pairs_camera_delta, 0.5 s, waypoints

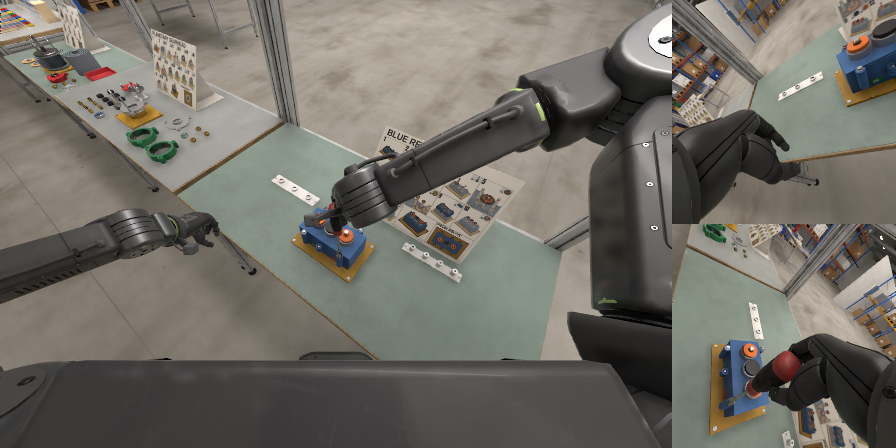R 12 -16 499, 1 56 83, -17 -82 55, 18, tips 13 24 104, 21 60 106, 5 49 103, -8 36 47, -19 35 42. L -322 38 587, 0 56 83, -17 82 -55, 10, tips 13 -24 105, 13 -56 106, 5 -37 62, -9 -34 55, -18 -33 50. Base. Head 0 56. Camera 1551, 0 -56 -83

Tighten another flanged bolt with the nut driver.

R: position x=-5 y=-1 z=+0 rotation rx=-0.1 ry=+0.2 rz=+0.2 grip=+7 thumb thumb_x=+0 thumb_y=-2 thumb_z=+0 index index_x=-1 index_y=+4 index_z=+0 middle middle_x=+0 middle_y=+4 middle_z=+0 ring ring_x=+0 ring_y=-1 ring_z=+0 little little_x=+1 little_y=-1 little_z=+0 | L: position x=-1 y=+0 z=+0 rotation rx=+0.0 ry=+0.1 rz=+0.0 grip=-1 thumb thumb_x=+0 thumb_y=+0 thumb_z=+0 index index_x=+0 index_y=+0 index_z=+0 middle middle_x=+0 middle_y=+1 middle_z=-1 ring ring_x=+0 ring_y=+0 ring_z=+0 little little_x=+0 little_y=+0 little_z=+0 | base forward=+0 left=+0 turn_left=+0.0 | head pan=-0.2 tilt=+0.0
